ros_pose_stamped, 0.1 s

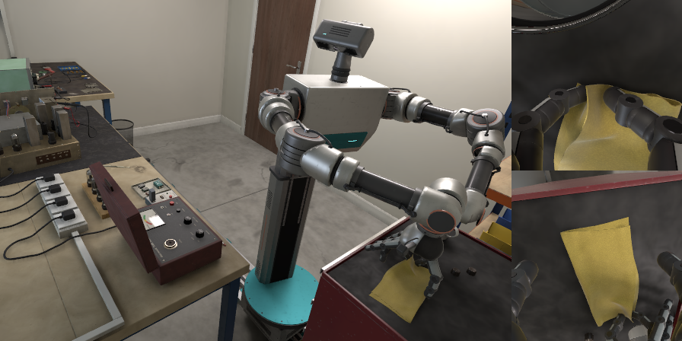R 669 -147 1096, -4 -1 -100, -97 -25 4, 110, tips 0 -65 145, 23 102 129, 0 63 146, -23 99 132. L 552 60 977, -4 7 -100, 89 45 -1, 11, tips 0 15 143, 23 -95 135, 0 -14 145, -23 -96 135. Base. Camera 1052 -792 1682, -78 39 -48, 39 92 11
right_pose: {position: {x: 0.6693, y: -0.1470, z: 1.0961}, orientation: {x: 0.791, y: -0.612, z: -0.012, w: 0.018}}
right_gripper: {position: 0.1101}
right_thumb: {thumb_x: 0.0000, thumb_y: -0.0647, thumb_z: 0.1447}
right_index: {index_x: 0.0230, index_y: 0.1023, index_z: 0.1294}
right_middle: {middle_x: 0.0000, middle_y: 0.0632, middle_z: 0.1464}
right_ring: {ring_x: -0.0230, ring_y: 0.0994, ring_z: 0.1320}
left_pose: {position: {x: 0.5523, y: 0.0595, z: 0.9773}, orientation: {x: -0.522, y: -0.852, z: -0.020, w: 0.039}}
left_gripper: {position: 0.0109}
left_thumb: {thumb_x: 0.0000, thumb_y: 0.0150, thumb_z: 0.1434}
left_index: {index_x: 0.0230, index_y: -0.0949, index_z: 0.1352}
left_middle: {middle_x: 0.0000, middle_y: -0.0136, middle_z: 0.1453}
left_ring: {ring_x: -0.0230, ring_y: -0.0964, ring_z: 0.1346}
base: {forward: 0.0000, left: 0.0000, turn_left: 0.000}

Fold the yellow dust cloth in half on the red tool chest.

right_pose: {position: {x: 0.6700, y: -0.1465, z: 1.0958}, orientation: {x: 0.791, y: -0.612, z: -0.012, w: 0.019}}
right_gripper: {position: 0.1099}
right_thumb: {thumb_x: 0.0000, thumb_y: -0.0642, thumb_z: 0.1448}
right_index: {index_x: 0.0230, index_y: 0.1024, index_z: 0.1292}
right_middle: {middle_x: 0.0000, middle_y: 0.0631, middle_z: 0.1465}
right_ring: {ring_x: -0.0230, ring_y: 0.1033, ring_z: 0.1281}
left_pose: {position: {x: 0.5533, y: 0.0595, z: 0.9774}, orientation: {x: -0.520, y: -0.851, z: 0.030, w: 0.068}}
left_gripper: {position: 0.0139}
left_thumb: {thumb_x: 0.0000, thumb_y: 0.0170, thumb_z: 0.1444}
left_index: {index_x: 0.0230, index_y: -0.0989, index_z: 0.1322}
left_middle: {middle_x: 0.0000, middle_y: -0.0152, middle_z: 0.1465}
left_ring: {ring_x: -0.0230, ring_y: -0.0997, ring_z: 0.1311}
base: {forward: -0.0001, left: -0.0001, turn_left: 0.000}
